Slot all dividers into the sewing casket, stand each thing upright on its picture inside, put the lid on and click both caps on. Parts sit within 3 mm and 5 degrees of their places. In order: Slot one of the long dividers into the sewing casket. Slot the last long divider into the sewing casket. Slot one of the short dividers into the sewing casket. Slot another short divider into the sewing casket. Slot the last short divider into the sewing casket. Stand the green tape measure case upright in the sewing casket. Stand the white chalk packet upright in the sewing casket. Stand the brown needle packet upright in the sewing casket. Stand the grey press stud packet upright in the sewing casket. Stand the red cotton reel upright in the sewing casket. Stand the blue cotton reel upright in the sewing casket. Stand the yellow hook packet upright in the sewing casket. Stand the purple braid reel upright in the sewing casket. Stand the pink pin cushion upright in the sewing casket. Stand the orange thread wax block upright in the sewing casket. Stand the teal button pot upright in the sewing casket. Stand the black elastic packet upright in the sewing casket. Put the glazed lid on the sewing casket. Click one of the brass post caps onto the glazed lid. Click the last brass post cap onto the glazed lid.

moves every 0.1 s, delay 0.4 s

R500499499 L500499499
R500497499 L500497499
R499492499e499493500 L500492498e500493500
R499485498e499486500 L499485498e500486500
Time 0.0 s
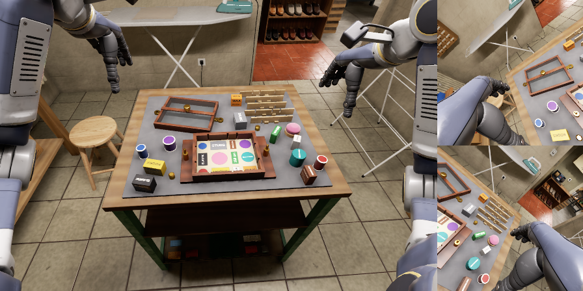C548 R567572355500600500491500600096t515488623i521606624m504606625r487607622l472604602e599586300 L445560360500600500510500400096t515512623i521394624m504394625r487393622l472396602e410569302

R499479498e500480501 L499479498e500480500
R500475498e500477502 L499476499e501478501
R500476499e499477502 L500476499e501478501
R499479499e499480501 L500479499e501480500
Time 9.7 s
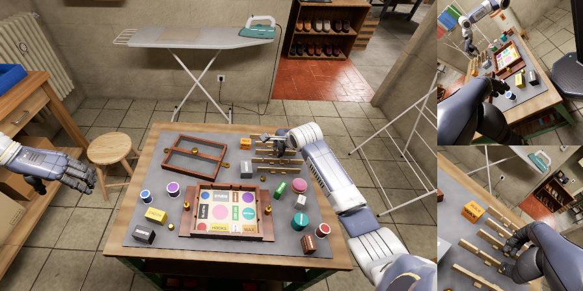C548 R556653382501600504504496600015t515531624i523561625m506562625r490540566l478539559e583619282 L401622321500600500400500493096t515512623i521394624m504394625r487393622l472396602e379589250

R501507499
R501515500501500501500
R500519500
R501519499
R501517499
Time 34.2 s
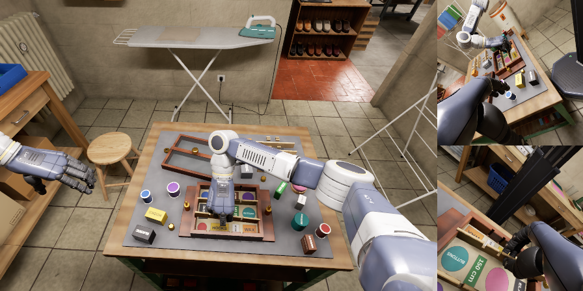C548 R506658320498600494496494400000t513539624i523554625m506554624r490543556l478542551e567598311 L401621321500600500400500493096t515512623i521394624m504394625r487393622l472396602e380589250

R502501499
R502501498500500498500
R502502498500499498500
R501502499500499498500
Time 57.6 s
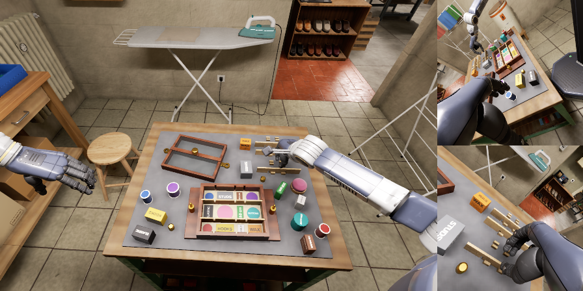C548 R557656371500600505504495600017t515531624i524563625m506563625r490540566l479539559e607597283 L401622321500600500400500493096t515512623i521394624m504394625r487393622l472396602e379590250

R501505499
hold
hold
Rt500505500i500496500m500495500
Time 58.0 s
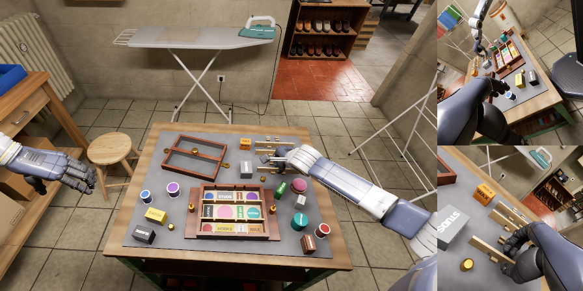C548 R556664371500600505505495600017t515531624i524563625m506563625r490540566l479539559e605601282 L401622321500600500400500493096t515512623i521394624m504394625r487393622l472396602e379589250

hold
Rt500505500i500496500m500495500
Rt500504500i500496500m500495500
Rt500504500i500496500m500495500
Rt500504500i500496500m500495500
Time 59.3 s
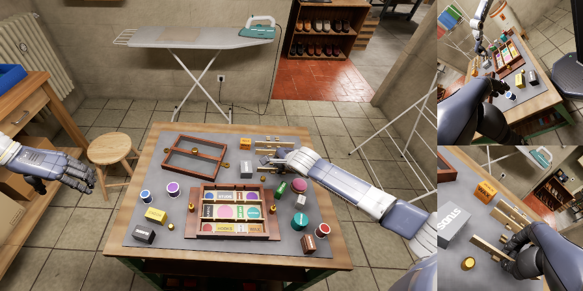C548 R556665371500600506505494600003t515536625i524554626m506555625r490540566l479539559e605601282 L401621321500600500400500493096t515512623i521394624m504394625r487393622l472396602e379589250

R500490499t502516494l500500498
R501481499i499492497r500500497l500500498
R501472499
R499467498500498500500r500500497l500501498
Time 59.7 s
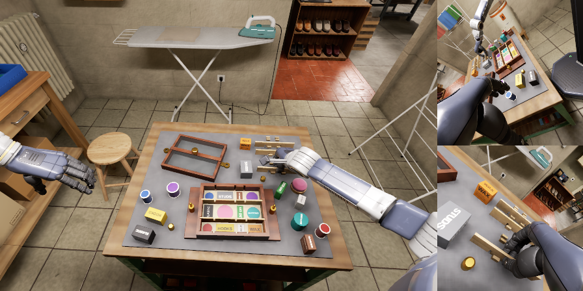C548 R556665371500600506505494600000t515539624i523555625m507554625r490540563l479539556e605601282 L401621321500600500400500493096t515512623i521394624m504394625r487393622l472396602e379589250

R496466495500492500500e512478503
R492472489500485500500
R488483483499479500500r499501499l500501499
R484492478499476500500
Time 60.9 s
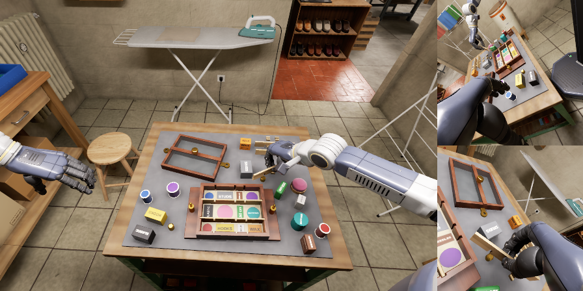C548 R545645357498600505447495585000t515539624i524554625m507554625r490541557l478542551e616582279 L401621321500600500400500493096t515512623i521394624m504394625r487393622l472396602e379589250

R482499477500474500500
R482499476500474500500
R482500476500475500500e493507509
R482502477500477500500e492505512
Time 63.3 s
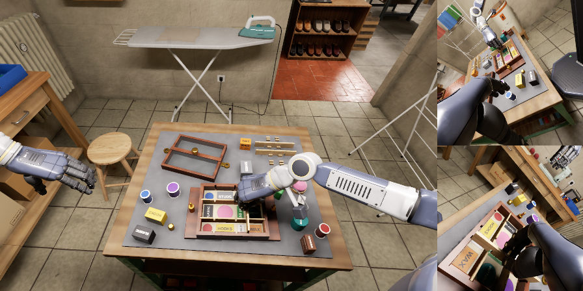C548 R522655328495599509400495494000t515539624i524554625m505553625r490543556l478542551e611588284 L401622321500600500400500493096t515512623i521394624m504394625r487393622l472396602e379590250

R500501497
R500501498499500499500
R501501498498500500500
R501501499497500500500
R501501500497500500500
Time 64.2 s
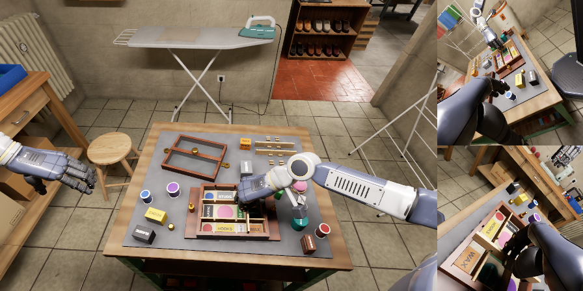C548 R522656328496600506400496495000t515539624i524554625m505553625r490543556l478542551e611588285 L401622321500600500400500493096t515512623i521394624m504394625r487393622l472396602e379590250

R501503500499500500500
R501504500
R501504500
R501505499
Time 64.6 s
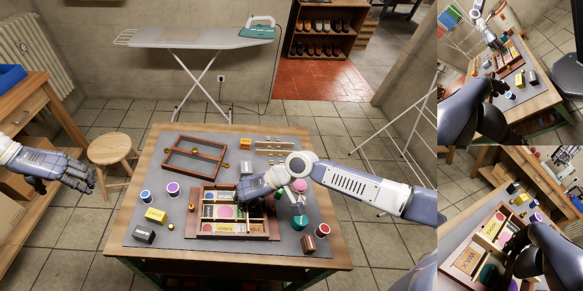C548 R522657328496600503400496495000t515539624i524554625m505553625r490543556l478542551e610589286 L401622321500600500400500493096t515512623i521394624m504394625r487393622l472396602e379590250

R501505499
R501505499e499501501
R501505499e499500502
R501505499
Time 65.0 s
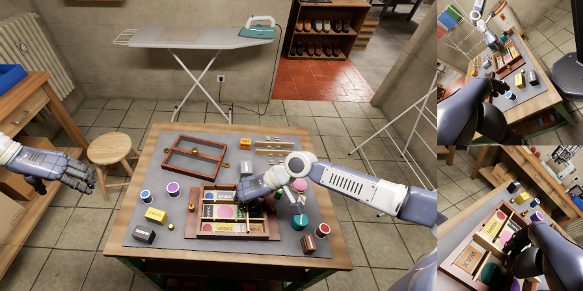C548 R522658328496600502400496495000t515539624i524554625m505553625r490543556l478542551e609590286 L401622321500600500400500493096t515512623i521394624m504394625r487393622l472396602e379590250

R501505500
R501505499
R501503499
Rt500516495i497491497
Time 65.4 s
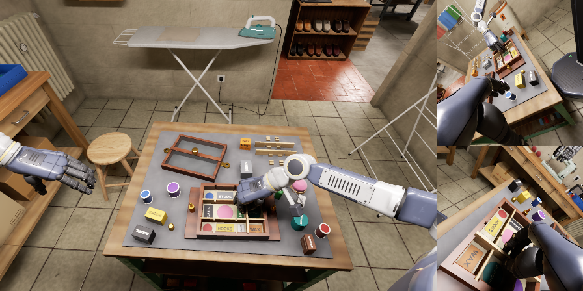C548 R522661328496600502400496495000t515539624i524554625m505553625r490543556l478542551e609590286 L401622321500600500400500493096t515512623i521394624m504394625r487393622l472396602e379589250

hold
hold
Rt500512496i499494498m500492496
R501500500t500504499i500498499m500497499
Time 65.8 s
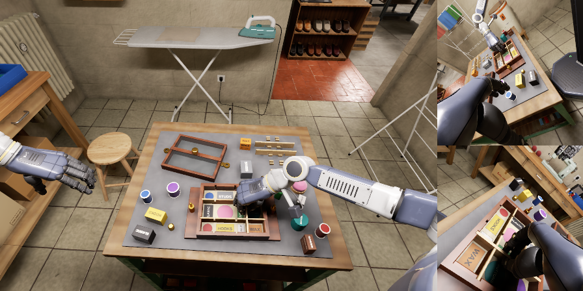C548 R522662328496600502400496495000t515539624i524554625m505553625r490543556l478542551e608591286 L401622321500600500400500493096t515512623i521394624m504394625r487393622l472396602e379589250

Rt500499500i500501500m500501500
Rt500498500i500502500m500502500
R501500499t500497500i500503500m500503500
Rt500496500i500504500m500504500
hold
Rr500498504l500499503
Rm501502500
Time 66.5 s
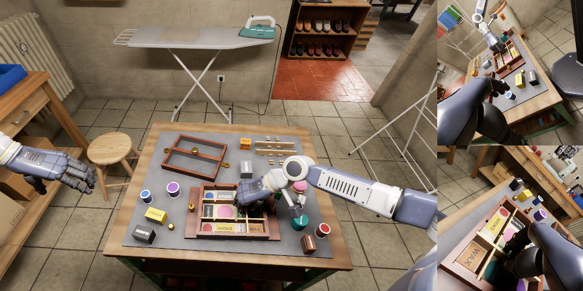C548 R522662328496600502400496495004t514537625i523556626m505555625r490543556l478542551e608591286 L401622321500600500400500493096t515512623i521394624m504394625r487393622l472396602e379589250

R499499499r500498507l501498506
Rt501500500i501500500m501501500
Rr500500504l500500503
R501500499r500500502l500500502
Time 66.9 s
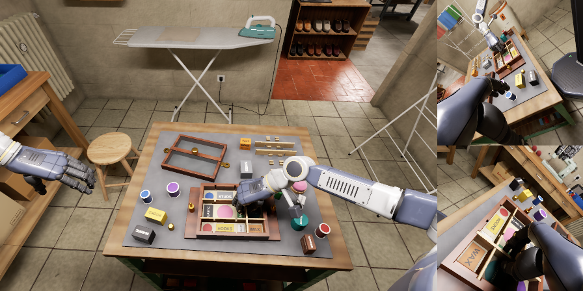C548 R522662328496600502400496495011t514533625i523560626m505559625r490542558l478541552e608591286 L401621321500600500400500493096t515512623i521394624m504394625r487393622l472396602e379589250

Rr500500502l500500502
R501494499
R501484499r500500501
R501473500500502500500
R502464502500506500500e509479501
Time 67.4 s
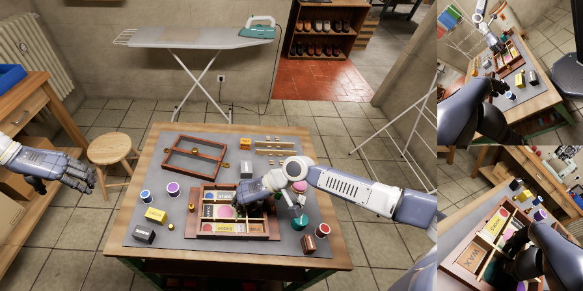C548 R522662328496600502400496495012t515533625i524560626m506560625r490541564l478540558e608591286 L401622321500600500400500493096t515512623i521394624m504394625r487393622l472396602e379589250

R507466510500513501500e510478499
R514476522500520501500
R518486531500525501500t500498500i500503500m500503500
R520494535499527500500
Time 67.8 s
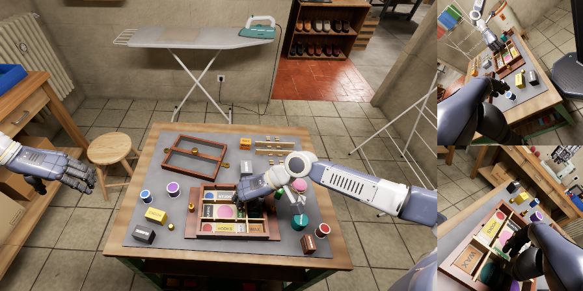C548 R522656328496600502400496496012t515533625i524560626m506560625r490541566l478540559e610588286 L401622321500600500400500493096t515512623i521394624m504394625r487393622l472396602e379589250

R521499536499527500500e501492502
R521500536500526501500e500491504
R521500536501526500500
R520500535501527500500
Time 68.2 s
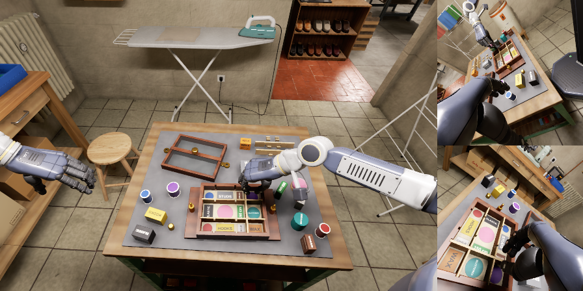C548 R527644338496600503403495524013t515533625i524560626m506560625r490541566l478540559e614580284 L401621321500600500400500493096t515512623i521394624m504394625r487393622l472396602e379589250

R520499535500527500500
R521499536500527500500
R521500536501527500500
R520500536501527500500e489504514
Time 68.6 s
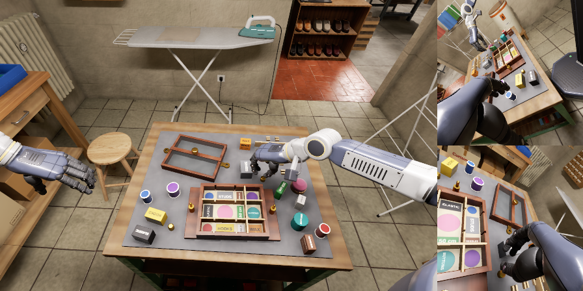C548 R536644354497600503421496561017t515531625i524563626m506563625r490541566l478540559e614577286 L401622321500600500400500493096t515512623i521394624m504394625r487393622l472396602e379589250

R520499536501527500500e487504516
R521499536501527500500e484505518
R520504533500525500500
R517512529500521500500
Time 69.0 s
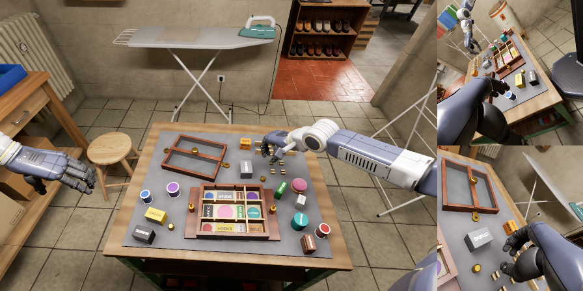C548 R545644371498600504453495588017t515531625i524563626m506563625r490541566l478540559e612576290 L401621321500600500400500493096t515512623i521394624m504394625r487393622l472396602e379589250

R512518521501515500500
R506520510501507500500
R502516502
R501507499
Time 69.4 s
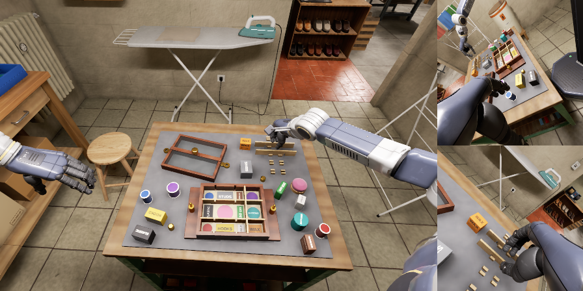C548 R554645387499600505491495599017t515531625i524563626m506563625r490541566l478540559e605578297 L401621321500600500400500493096t515512623i521394624m504394625r487393622l472396602e379589250

hold
hold
hold
R501508499
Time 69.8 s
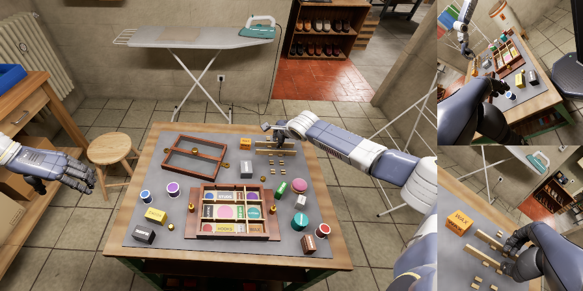C548 R558653393499600505505495600017t515531625i524563626m506563625r490541566l478540559e600584300 L401621321500600500400500493096t515512623i521394624m504394625r487393622l472396602e379589249

R501516499500500499500
R500520499e492507504
R500520499
R500517499500501500500
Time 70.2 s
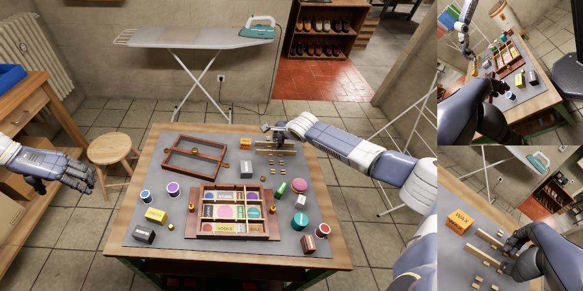C548 R558653394500600506504494600017t515531625i524563626m506563625r490541566l478540559e600584300 L401621321500600500400500493096t515512623i521394624m504394625r487393622l472396602e379589250

R500513498
R500507499500500500500
hold
hold
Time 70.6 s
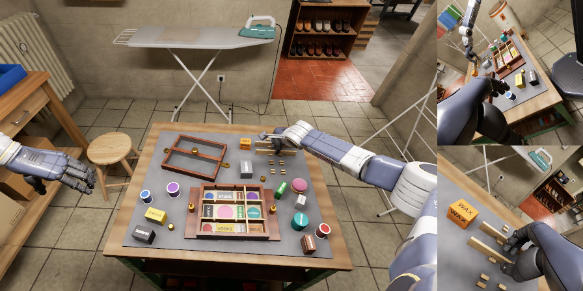C548 R558663394501600505505495600017t515531625i524563626m506563625r490541566l478540559e597587301 L401621321500600500400500493096t515512623i521394624m504394625r487393622l472396602e379589250

Rt500507500i500495500m500496500
Ri500494500m500495500
Rt500507500i500494500m500495500
Rt500507500i500494500m500495500
Rt500506499i500494500m500495500
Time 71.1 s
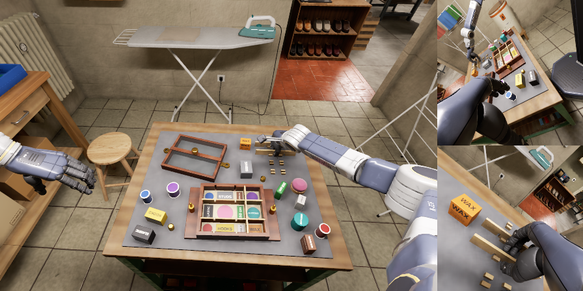C548 R557665394501600505505495600017t515531625i524563626m506563625r490541566l478540559e596589301 L401621321500600500400500493096t515512623i521394624m504394625r487393622l472396602e379589250

Rt500503499i499498499m500495500
Rt501507497i499496498m500498498
Rt501514495i498494497m500496497r500500498l501500498
Rt502520493i498491497m500494496r500500497
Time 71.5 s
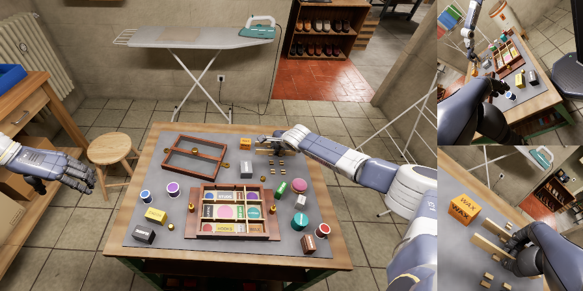C548 R558665394501600505505495600003t515538625i524557626m506557626r490541566l478540559e596589301 L401621321500600500400500493096t515512623i521394624m504394625r487393622l472396602e379589250

Rt502519493l501500497
Rr500500497
R501499499i498490496m499493496r500500497l500500498
Rl500500498
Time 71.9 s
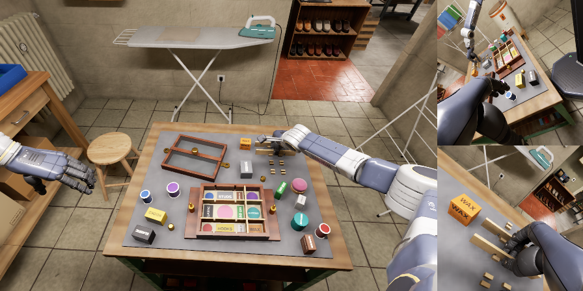C548 R558665394501600505505495600001t515539625i524555626m506556625r490541565l479540559e596589301 L401621321500600500400500493096t515512623i521394624m504394625r487393622l472396602e379589250

Rr500500497l500500498
hold
Rr500501497l500501498
hold
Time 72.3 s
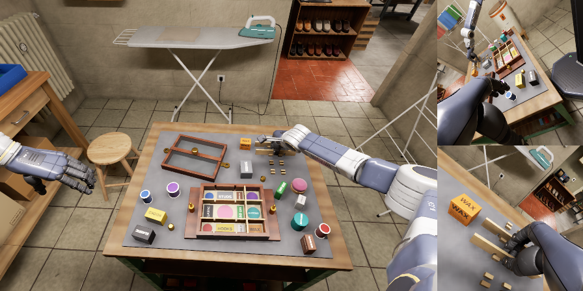C548 R558665394501600505505495600000t515540625i524555626m506556625r490540561l479540556e596589301 L401621321500600500400500493096t515512623i521394624m504394625r487393622l472396602e379589250

R500495499
R500488499r499501499l500501499
R500479499
R500471499e507484502
R497466495500503500500r500501499l500501499e507481503
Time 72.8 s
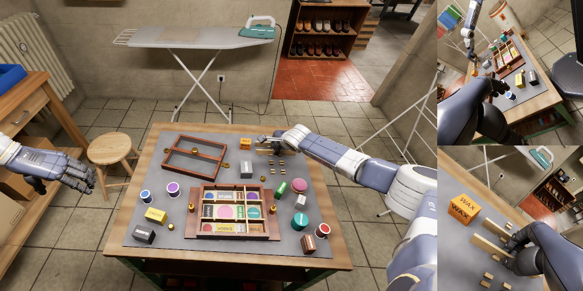C548 R558665394501600505505495600000t515540625i525555626m506556625r491541557l479541552e596589301 L401621321500600500400500493096t515512623i521394624m504394625r487393622l472396602e379589250

R491463488500508500500
R481471479500515500500
R472486471499521500500
R467496467499524500500e480506514
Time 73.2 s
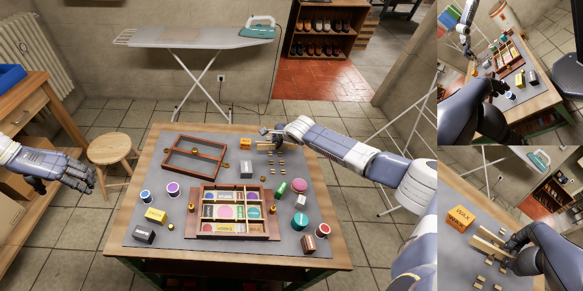C548 R558655393501600505506495600000t515540625i525555626m506556625r490542557l478542552e598585301 L401621321500600500400500493096t515512623i521394624m504394625r487393622l472396602e379589250

R466500465500525500500e474508517
R465501465500526500500e468511518
R466501465500526500500e463513518
R466501464499525499500e460514516
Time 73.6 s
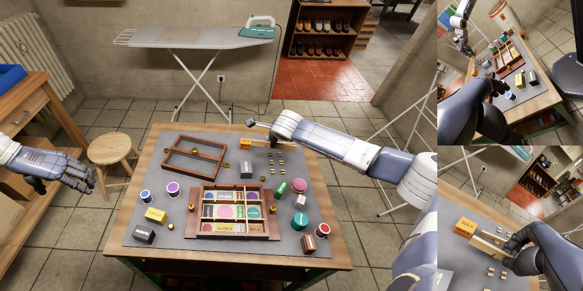C548 R548645384502600505531495595000t515540625i525555626m506556625r490543556l478542551e598582302 L401621321500600500400500493096t515512623i521394624m504394625r487393622l472396602e379590250

R466501464499525499500e456514514
R466501464499526500500e454514511
R466501464499526500500e453514508
R466501465499525500500e455497512
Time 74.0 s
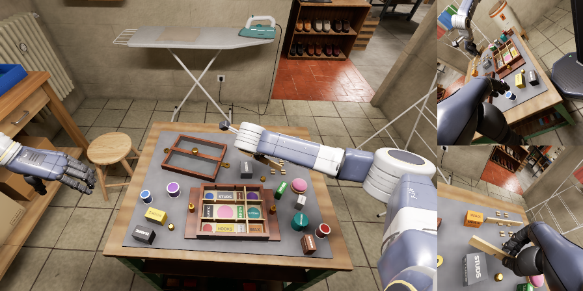C548 R533645368503600505565495576000t515540625i525554626m506556625r490543556l478542551e586586309 L401622321500600500400500493096t515512623i521394624m504394625r487393622l472396602e379589250

R467501465499524500500e457473518
R469500466500524500500e457463518
R469500466500525500500e456470511
R470502468499522500500e460484503
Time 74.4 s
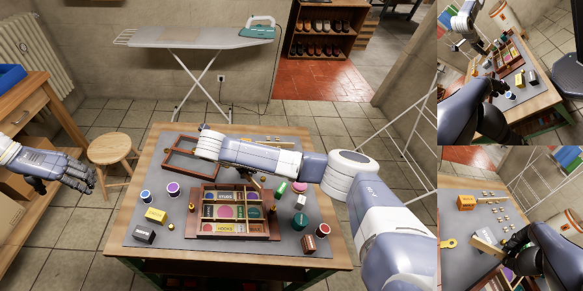C548 R518645353504600502589495545000t515540625i525554626m506556625r490543556l478542551e567593314 L401622321500600500400500493096t515512623i521394624m504394625r487393622l472396602e379589250

R474507472499515500500e467496498
R482512479499508500500t504518493e477503496
R491516489499503501500e486502497
R498514496e492499499
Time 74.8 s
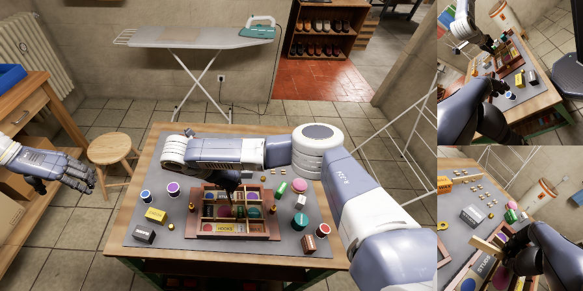C548 R504645338506600501599494510000t515540625i525554626m506556625r490543556l478542551e549580320 L401622321500600500400500493096t515512623i521394624m504394625r487393622l472396602e380590250

R500507498e496498500
R501501499
hold
hold
